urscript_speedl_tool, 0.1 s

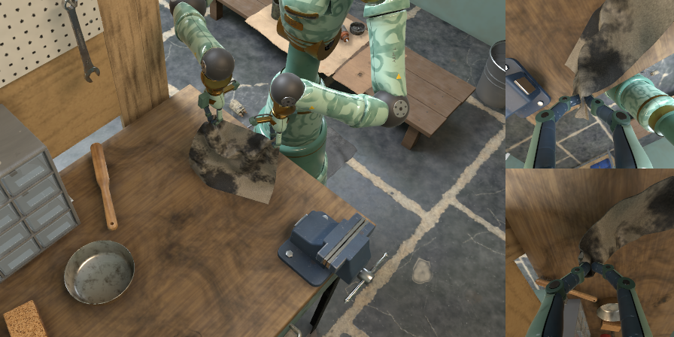R -45 884 771, -9 100 1, 68 7 -73, 0, tips 0 -4 97, 0 6 97. L 97 896 729, -8 99 6, -22 -8 97, 0, tips 0 -1 95, 0 -12 95. Camera 1904, 5 81 58, 100 -6 0

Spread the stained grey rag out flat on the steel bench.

speedl(in_tool([-0.078, 0.045, -0.049, 0.13, -0.10, 0.01]), a=5) # right
rq_move(254) # right
set_thumb([0.000, 0.000, 0.000]) # right
set_index([0.000, 0.000, 0.000]) # right
speedl(in_tool([0.030, -0.157, -0.072, -0.07, 0.08, 0.64]), a=5) # left
rq_move(255) # left
set_thumb([0.000, 0.000, 0.000]) # left
set_index([0.000, 0.000, 0.000]) # left
